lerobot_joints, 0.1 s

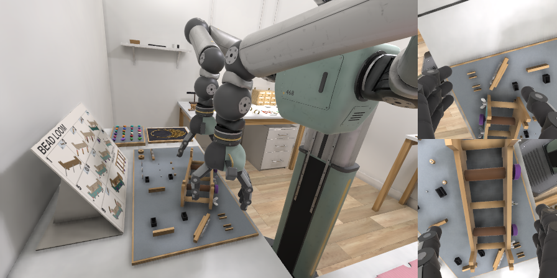R joints 111 26 -115 118 -68 9 26, 445 -105 143, 0 0 -100, -89 45 0, 126, tips 0 -76 145, 23 74 147, 0 74 147, -23 74 147. L joints 112 27 -118 108 -67 13 -38, 498 128 150, 0 0 -100, 89 -45 0, 97, tips 0 58 145, 23 -57 147, 0 -57 147, -23 -57 146. Torso joints 757. Camera 720 466 456, -43 -82 -37, -90 43 9
{"right_j1.pos": 111.0, "right_j2.pos": 26.0, "right_j3.pos": -115.2, "right_j4.pos": 117.9, "right_j5.pos": -67.8, "right_j6.pos": 9.5, "right_j7.pos": 26.2, "right_grip.pos": 100, "right_thumb_x.pos": 0.0, "right_thumb_y.pos": -75.6, "right_thumb_z.pos": 145.0, "right_index_x.pos": 23.0, "right_index_y.pos": 73.8, "right_index_z.pos": 146.8, "right_middle_x.pos": 0.0, "right_middle_y.pos": 74.0, "right_middle_z.pos": 146.5, "right_ring_x.pos": -23.0, "right_ring_y.pos": 74.1, "right_ring_z.pos": 146.5, "left_j1.pos": 111.8, "left_j2.pos": 27.2, "left_j3.pos": -117.6, "left_j4.pos": 108.4, "left_j5.pos": -67.5, "left_j6.pos": 13.0, "left_j7.pos": -37.5, "left_grip.pos": 77, "left_thumb_x.pos": 0.0, "left_thumb_y.pos": 57.8, "left_thumb_z.pos": 144.9, "left_index_x.pos": 23.0, "left_index_y.pos": -56.6, "left_index_z.pos": 146.8, "left_middle_x.pos": 0.0, "left_middle_y.pos": -57.0, "left_middle_z.pos": 146.5, "left_ring_x.pos": -23.0, "left_ring_y.pos": -56.7, "left_ring_z.pos": 146.5, "t1.pos": 756.8}

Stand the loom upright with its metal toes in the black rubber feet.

{"right_j1.pos": 107.5, "right_j2.pos": 24.8, "right_j3.pos": -116.3, "right_j4.pos": 117.2, "right_j5.pos": -66.3, "right_j6.pos": 5.8, "right_j7.pos": 26.5, "right_grip.pos": 100, "right_thumb_x.pos": 0.0, "right_thumb_y.pos": -75.5, "right_thumb_z.pos": 145.1, "right_index_x.pos": 23.0, "right_index_y.pos": 74.5, "right_index_z.pos": 146.9, "right_middle_x.pos": 0.0, "right_middle_y.pos": 73.3, "right_middle_z.pos": 147.0, "right_ring_x.pos": -23.0, "right_ring_y.pos": 73.7, "right_ring_z.pos": 146.7, "left_j1.pos": 111.8, "left_j2.pos": 27.1, "left_j3.pos": -117.6, "left_j4.pos": 108.4, "left_j5.pos": -67.5, "left_j6.pos": 13.0, "left_j7.pos": -37.5, "left_grip.pos": 77, "left_thumb_x.pos": 0.0, "left_thumb_y.pos": 57.8, "left_thumb_z.pos": 144.8, "left_index_x.pos": 23.0, "left_index_y.pos": -56.5, "left_index_z.pos": 146.1, "left_middle_x.pos": 0.0, "left_middle_y.pos": -56.7, "left_middle_z.pos": 146.5, "left_ring_x.pos": -23.0, "left_ring_y.pos": -56.3, "left_ring_z.pos": 146.8, "t1.pos": 756.8}
